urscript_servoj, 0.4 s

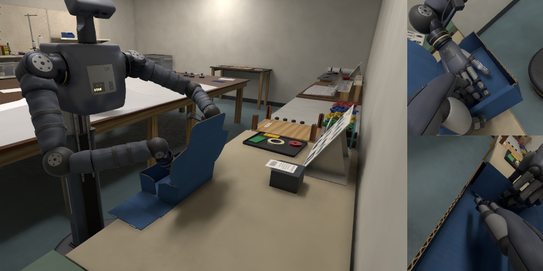R joints 33 15 -49 87 57 -72 -42, 468 17 800, -1 -4 -100, 6 100 -4, 28, tips 56 104 75, 27 143 97, 4 150 105, -18 145 98, -39 121 88. L joints 55 47 -72 94 96 -60 -57, 482 147 860, 0 0 -100, 2 100 0, 31, tips 16 -24 124, 21 -70 125, 4 -70 125, -12 -71 121, -28 -72 109. Torso joints 732. Base. Camera 1035 -721 1347, -48 81 -34, 85 52 3
servoj([0.5766, 0.2689, -0.8614, 1.5215, 1.0017, -1.2546, -0.7332]) # right
rq_move(180) # right
set_thumb([0.056, 0.104, 0.075]) # right
set_index([0.027, 0.143, 0.097]) # right
set_middle([0.004, 0.150, 0.105]) # right
set_ring([-0.018, 0.145, 0.098]) # right
set_little([-0.039, 0.121, 0.088]) # right
servoj([0.9531, 0.8216, -1.2504, 1.6439, 1.6821, -1.0445, -0.9877]) # left
rq_move(173) # left
set_thumb([0.016, -0.024, 0.124]) # left
set_index([0.021, -0.070, 0.125]) # left
set_middle([0.004, -0.070, 0.125]) # left
set_ring([-0.012, -0.071, 0.121]) # left
set_little([-0.028, -0.072, 0.109]) # left
set_torso([0.732])
set_base([0.000, 0.000, 0.0000])

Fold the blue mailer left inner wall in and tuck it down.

servoj([0.5773, 0.2645, -0.8647, 1.5125, 0.9985, -1.2510, -0.7356]) # right
rq_move(178) # right
set_thumb([0.055, 0.104, 0.075]) # right
set_index([0.027, 0.144, 0.096]) # right
set_middle([0.004, 0.152, 0.104]) # right
set_ring([-0.018, 0.144, 0.097]) # right
set_little([-0.040, 0.123, 0.085]) # right
servoj([0.9525, 0.8191, -1.2507, 1.6416, 1.6828, -1.0436, -0.9893]) # left
rq_move(213) # left
set_thumb([0.015, -0.029, 0.123]) # left
set_index([0.020, -0.070, 0.126]) # left
set_middle([0.004, -0.071, 0.126]) # left
set_little([-0.028, -0.073, 0.109]) # left
set_base([0.000, 0.000, 0.0003])
